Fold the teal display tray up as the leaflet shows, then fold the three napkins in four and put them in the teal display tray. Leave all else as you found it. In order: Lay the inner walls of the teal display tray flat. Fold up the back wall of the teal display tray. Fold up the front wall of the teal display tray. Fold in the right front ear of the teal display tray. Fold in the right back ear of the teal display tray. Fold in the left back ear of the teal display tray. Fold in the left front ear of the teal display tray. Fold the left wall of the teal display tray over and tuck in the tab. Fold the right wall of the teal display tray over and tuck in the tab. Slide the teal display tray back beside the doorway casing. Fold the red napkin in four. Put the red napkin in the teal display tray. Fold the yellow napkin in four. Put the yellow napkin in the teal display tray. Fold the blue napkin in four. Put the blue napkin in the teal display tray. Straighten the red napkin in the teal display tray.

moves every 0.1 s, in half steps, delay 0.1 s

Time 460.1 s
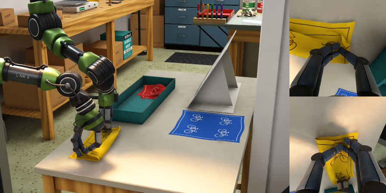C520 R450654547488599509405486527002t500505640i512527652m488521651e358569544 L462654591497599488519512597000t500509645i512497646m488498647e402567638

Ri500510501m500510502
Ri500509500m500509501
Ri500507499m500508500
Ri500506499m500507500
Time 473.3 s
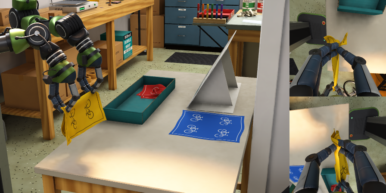C520 R433618553500600500406500533000t500490644i512504645m488506646e333566539 L449618597500600500594500466000t500505646i512494647m488493647e375565667

hold
R498510500 L498510502
R500522500500500502500 L500522502500500502500
R513540495503500506500 L510540498501500506500
R528552489503500507500 L525550491503500507500
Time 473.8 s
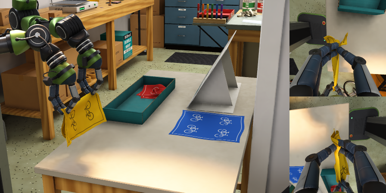C520 R433621553499600500406499533000t500490644i512504645m488506646e333566539 L449620597499600500594501466000t500505646i512494647m488493647e375565667

R547552481504500509500 L544552484504500509500
R559544477504500511500 L559546477504500511500
R566536473504500511500 L568538473504500511500
R568532473505500513500 L571534475505500513500
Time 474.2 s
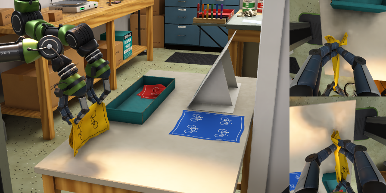C520 R441629551493600502406493533000t500490644i512504645m488506646e341568542 L456628594493600502594507466000t500505646i512494647m488493647e380567660

R569530475505500513500 L571530475505500513500
R567528477505500513500 L569530475505500513500
R567530477507500515500 L567532475506500513500
R565534478507500517500 L563536478507500515500
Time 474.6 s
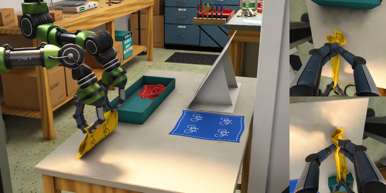C520 R454635546483598506407482533000t500490644i512504645m488506646e361568544 L469635589483598506593518467000t500505646i512494647m488493647e395568646

R563540478508500519500 L561540476508500519500
R561544478508500519500 L561542478508500521500
R559546479506500519500 L561544476508500521500
R559544479508500519500 L559546477508500519500
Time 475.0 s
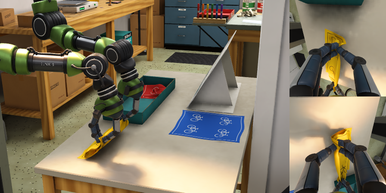C520 R464642543473596510410471532000t500490644i512504645m488506646e375566544 L479641586473596510590529468000t500505646i512494647m488493647e407567637

R559544477508500519500 L557546477506498519500
R557542477508500519500 L555544480508500519500
R547534481505500517500 L548534483505500517500
R532522486505500513500 L535522489505500513500
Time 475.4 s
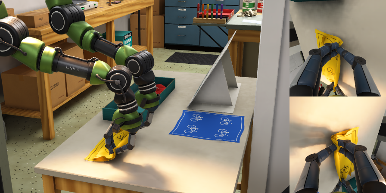C520 R474650539461591514414459530000t500490644i512504645m488506646e398558542 L489649582461591514586541469000t500505646i512494647m488493647e426559626

R515510491 L517510495
hold
hold
R494496501
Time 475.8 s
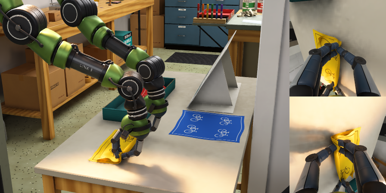C520 R477652538457589515416454529000t500490644i512504645m488506646e412549540 L492652581457589515584546470000t500505646i512494647m488493647e437551619

hold
hold
R500492500m500495498 L500492502i500508497
R502486500t500499500i500502500m500500499 L500486502t500497497i500502498m500502498
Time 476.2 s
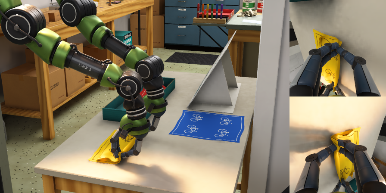C520 R477652538457589515416455529000t500490644i512504645m488506646e411550540 L492651581457589515584545470000t500505646i512494647m488493647e437551619

R500480500t500491501i500512501m500510500 L500480500t500510499i500491499m500491499
R498480498500502500500t500486501i500518501m500516500 L500478500t500518500i500483500m500484500
R494476499497510494500t500487501i500517501m500516501 L498478500499500494500t500519500i500482500m500484500
R490474500494518491500 L494476503496500489500t500512500i500488500
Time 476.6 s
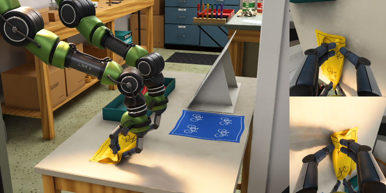C520 R477649538458590515416455531023t500478645i512519646m488519646e408552540 L493648581458589515584545470021t500520646i512481647m488481647e435553620

R486472503492524487500 L491476504495500485500i500495500m500495500
R483470505491526485500 L487474506495500483500
R483470505491526485500 L487474506495500485500
R482472503491526485500 L489476506493500485500
